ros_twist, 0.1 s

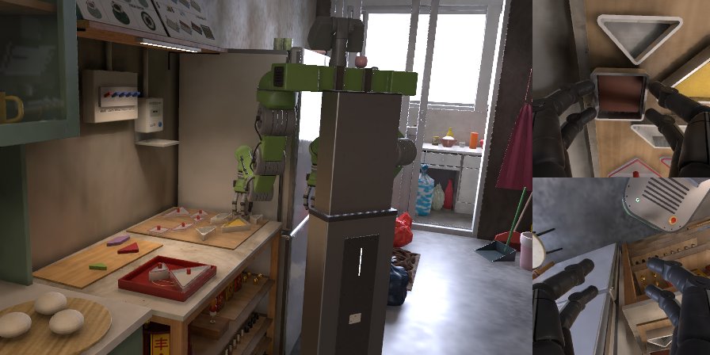R 326 -146 109, 0 0 -100, -46 89 0, 60, tips 18 -38 147, 18 37 147, -18 37 147, -18 -38 147. L 549 93 48, 0 0 -100, -70 71 0, 61, tips 18 39 147, 18 -38 146, -18 -38 146, -18 39 147. Base. Camera -1296 929 616, 87 -45 -20, -45 -89 5

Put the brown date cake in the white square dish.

right_twist: {linear: {x: 0.000, y: 0.000, z: 0.000}, angular: {x: 0.00, y: 0.00, z: 0.00}}
right_gripper: {position: 0.060}
right_thumb: {thumb_x: 0.000, thumb_y: 0.000, thumb_z: 0.000}
right_index: {index_x: 0.000, index_y: 0.000, index_z: 0.000}
right_middle: {middle_x: 0.000, middle_y: 0.000, middle_z: 0.000}
right_ring: {ring_x: 0.000, ring_y: 0.000, ring_z: 0.000}
left_twist: {linear: {x: 0.033, y: 0.048, z: 0.023}, angular: {x: 0.00, y: 0.00, z: 0.00}}
left_gripper: {position: 0.041}
left_thumb: {thumb_x: 0.000, thumb_y: -0.056, thumb_z: 0.000}
left_index: {index_x: 0.000, index_y: 0.063, index_z: 0.001}
left_middle: {middle_x: 0.000, middle_y: 0.062, middle_z: 0.001}
left_ring: {ring_x: 0.000, ring_y: -0.059, ring_z: 0.000}
cmd_vel: {linear: {x: 0.000, y: 0.000}, angular: {z: 0.00}}
